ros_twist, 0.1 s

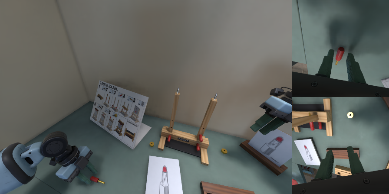R 490 -428 240, 2 32 -95, -11 -94 -32, 30. L 424 235 27, -12 -41 -91, 96 -28 0, 28. Base. Camera 220 0 545, 86 0 -52, 0 -100 0

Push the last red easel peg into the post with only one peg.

right_twist: {linear: {x: 0.000, y: 0.000, z: 0.000}, angular: {x: 0.00, y: 0.00, z: 0.00}}
right_gripper: {position: 0.030}
left_twist: {linear: {x: -0.002, y: -0.008, z: -0.039}, angular: {x: 0.00, y: 0.00, z: 0.00}}
left_gripper: {position: 0.028}
cmd_vel: {linear: {x: 0.000, y: 0.000}, angular: {z: 0.00}}
